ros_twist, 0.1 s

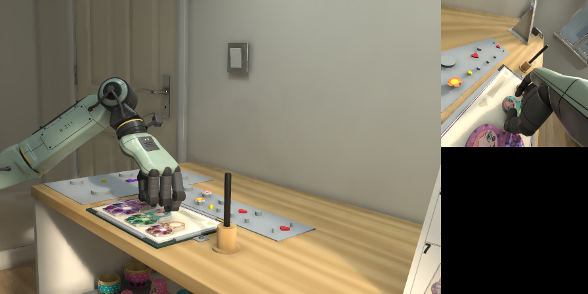R 380 -502 823, 0 0 -100, -29 -96 0, 19, tips 22 30 129, 23 82 130, 8 52 89, -13 48 80. Camera -414 -1090 1140, 86 48 -18, 49 -87 3

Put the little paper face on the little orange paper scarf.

twist: {linear: {x: 0.026, y: 0.000, z: 0.016}, angular: {x: 0.00, y: 0.00, z: 0.00}}
gripper: {position: 0.019}
thumb: {thumb_x: 0.000, thumb_y: 0.000, thumb_z: 0.000}
index: {index_x: 0.000, index_y: 0.000, index_z: 0.000}
middle: {middle_x: 0.000, middle_y: 0.000, middle_z: 0.000}
ring: {ring_x: 0.000, ring_y: 0.000, ring_z: 0.000}
